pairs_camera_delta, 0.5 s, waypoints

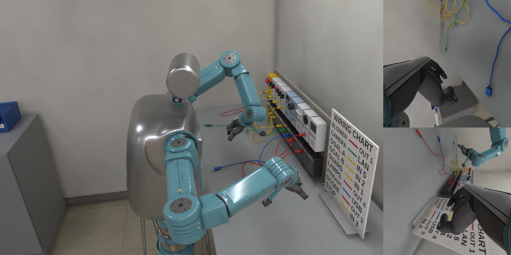R 353 201 1101, 73 58 36, -9 -43 90, 15, tips 17 26 106, 17 68 108, 6 43 74. L 166 45 1614, -60 71 37, -3 44 -90, 15, tips 17 -26 107, 17 -68 108, 6 -43 74. Base. Camera 921, -9 -89 -44

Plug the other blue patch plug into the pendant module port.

R: position x=+0 y=+0 z=+0 grip=+1 thumb thumb_x=+0 thumb_y=+0 thumb_z=+0 index index_x=+0 index_y=+0 index_z=+0 middle middle_x=+0 middle_y=+0 middle_z=-1 | L: position x=-48 y=+97 z=+20 rotation rx=-2.5 ry=-21.1 rz=-10.3 grip=+1 thumb thumb_x=+0 thumb_y=+0 thumb_z=+0 index index_x=+0 index_y=+0 index_z=+0 middle middle_x=+0 middle_y=+0 middle_z=-1 | base forward=+0 left=+0 turn_left=+0.0
